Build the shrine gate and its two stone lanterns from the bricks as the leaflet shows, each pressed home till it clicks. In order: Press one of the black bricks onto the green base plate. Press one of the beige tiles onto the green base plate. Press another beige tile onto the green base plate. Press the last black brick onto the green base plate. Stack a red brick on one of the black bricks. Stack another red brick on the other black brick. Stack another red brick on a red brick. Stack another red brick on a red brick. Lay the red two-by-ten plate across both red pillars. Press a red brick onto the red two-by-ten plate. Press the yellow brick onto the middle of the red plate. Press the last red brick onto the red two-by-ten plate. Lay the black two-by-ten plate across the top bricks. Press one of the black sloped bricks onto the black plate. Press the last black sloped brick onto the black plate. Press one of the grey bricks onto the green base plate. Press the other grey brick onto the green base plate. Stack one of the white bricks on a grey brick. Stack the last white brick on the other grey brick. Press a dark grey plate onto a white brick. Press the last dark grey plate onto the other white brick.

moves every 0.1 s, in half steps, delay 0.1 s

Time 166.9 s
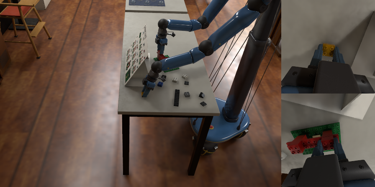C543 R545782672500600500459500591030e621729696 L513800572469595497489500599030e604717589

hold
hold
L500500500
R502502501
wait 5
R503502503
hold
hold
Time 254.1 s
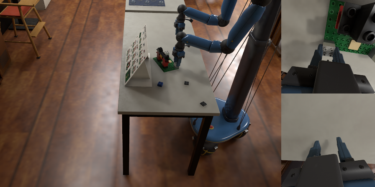C543 R586781733500600500474500597046e661731710 L576794652499600500460500592030e645727613

L503514500
L503506500
L503504500
L502502501500500500516
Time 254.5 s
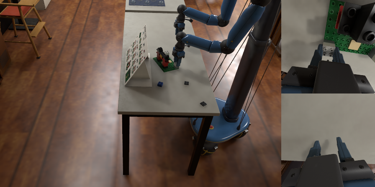C543 R585781733500600500474500597046e661731710 L576794652499600500460500592030e645728613

hold
hold
hold
L500500500
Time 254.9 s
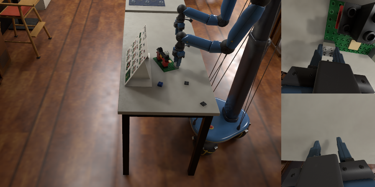C543 R585781733500600500474500597046e661731710 L576794652499600500460500592044e645728613

hold
hold
hold
L503482497
L505466494
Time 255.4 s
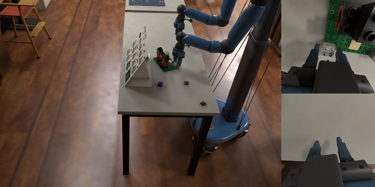C543 R585781733500600500474500597046e661731710 L576794652499600500460500592046e646728612

L514456481
L522452463498500499504
L531466440498504499500
L537486421500510500500
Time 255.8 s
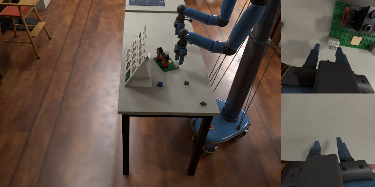C543 R585781733500600500474500597046e661731710 L579785648500600500461500592046e649729610

L534500418500522500500
L528510426500532500500
L520516435498534499500
L514518441498534499500
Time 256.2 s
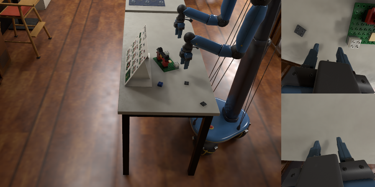C543 R585781733500600500474500597046e661731710 L587785629500600501479499598050e663731602

L510522443498534499500
L508524443500534500500
L508524446500532500500
L507526453499528502500
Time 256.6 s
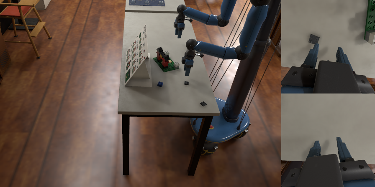C543 R585781733500600500474500597046e661731710 L589790616500600501505499600050e668731601

L505530461499520502500
L501532469499512502500
L500528479498506499500
L501522490498502499500
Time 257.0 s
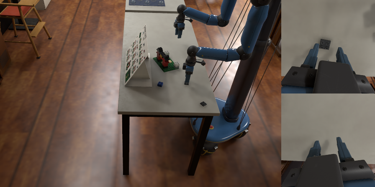C543 R585781733500600500474500597046e661731710 L590797608500600500519500598050e669731601

L500512497
hold
hold
L498506499
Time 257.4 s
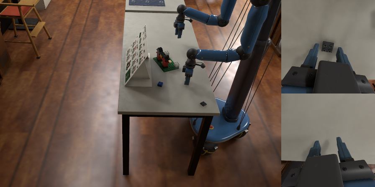C543 R585781733500600500474500597046e661731710 L590799607500600500519500598050e669731601

L497514497
L497514497
L500510500
hold
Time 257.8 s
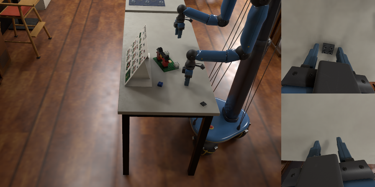C543 R585781733500600500474500597046e661731710 L589801606500600500519500598050e668731601

hold
L500500500500500500460
L500500500500500500460
L500500500500500500460
hold
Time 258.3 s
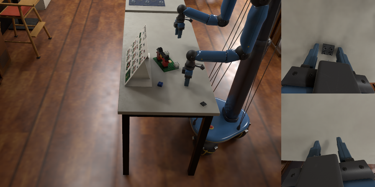C543 R585781733500600500474500597046e661731710 L589802607500600500519500598050e668731601

L500500500500500500460
hold
hold
hold
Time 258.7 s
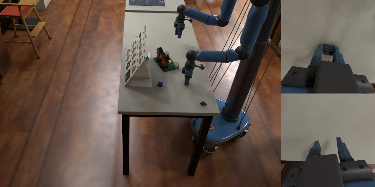C543 R585781733500600500474500597046e661731710 L589802607500600500519500598031e668731601

L502484501
L502466507
L500452521500490500500
L498446536500480500500
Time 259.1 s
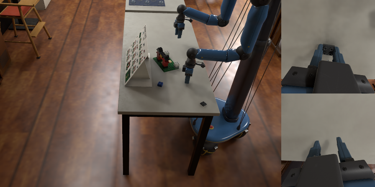C543 R585781733500600500474500597046e661731710 L589797608500600500518500598030e669731601

L493448550500474500500
L490454563500468500500
L488462572501466498500
L484470576501466498500
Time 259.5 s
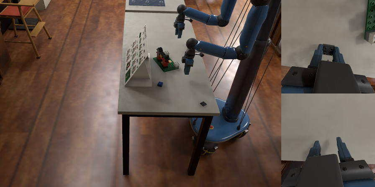C543 R585781733500600500474500597046e661731710 L588786620500600499496501600030e666731601

L481476582501466498500
L482480588502466501500
L479484591502468501500
L475486595503474500500
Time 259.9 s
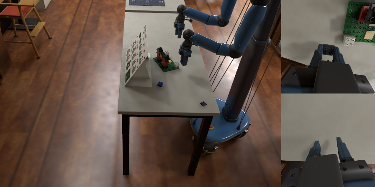C543 R585781733500600500474500597046e661731710 L584781639500600499470501595030e657730605

L471490594501484498500
L467492593500494500500
L462496592502498501500
L462498589
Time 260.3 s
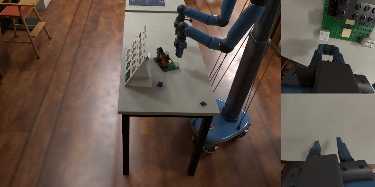C543 R585781733500600500474500597046e661731710 L577779660500600499460501592030e644727615

L460500582
L460504574
L462508565
L463512558
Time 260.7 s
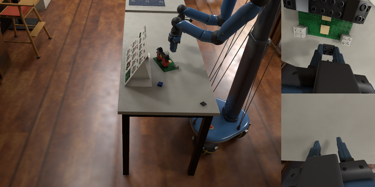C543 R585781733500600500474500597046e661731710 L567780680500600499460501592030e629718630

L468518549
L473522537
L482526521
L486526509
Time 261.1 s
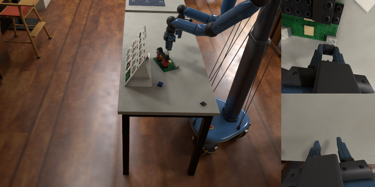C543 R585781733500600500474500597046e661731710 L561784688500600500460500592030e622711637

L493522502
L498516499
L500508500
hold
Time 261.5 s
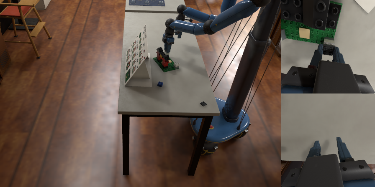C543 R585781733500600500474500597046e661731710 L560789689500600500460500592030e619708639

hold
hold
L498500499
L496500499
L496500499
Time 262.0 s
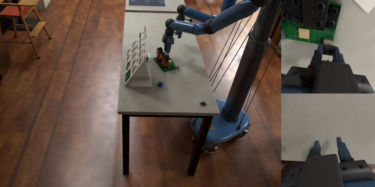C543 R585781733500600500474500597046e661731710 L559789689500600500460500592030e619708640

L498502499
L500504500
hold
hold
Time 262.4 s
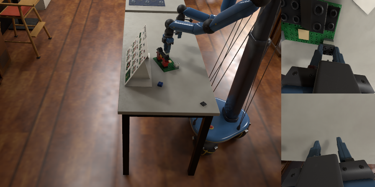C543 R585781733500600500474500597046e661731710 L559789689500600500460500592030e618707640

L501500498
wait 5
L502498501
hold
hold
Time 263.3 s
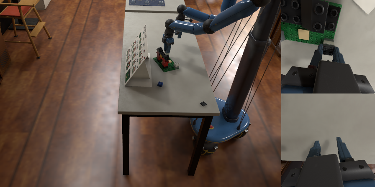C543 R585781733500600500474500597046e661731710 L559789689500600500460500592030e618707640

hold
L500502497
hold
L500504500
L500506500
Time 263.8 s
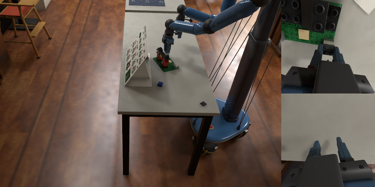C543 R585781733500600500474500597046e661731710 L559790688500600500460500592030e618707640

L500510500
L500514500
L501518498
L501520498
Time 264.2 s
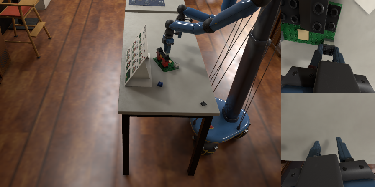C543 R585781733500600500474500597046e661731710 L559791688500600500460500592030e618706640

hold
L501520498
hold
hold
L501512498
